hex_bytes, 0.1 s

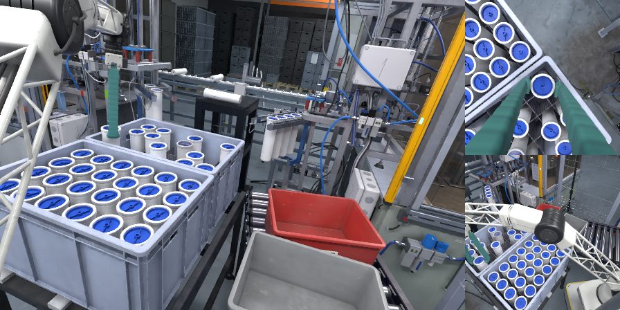R -476 393 1026, -8 100 -4, -44 0 90, 77. Camera 513, 5 41 91, 99 -11 0

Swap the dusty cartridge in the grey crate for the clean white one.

7FE800819800800800A7A
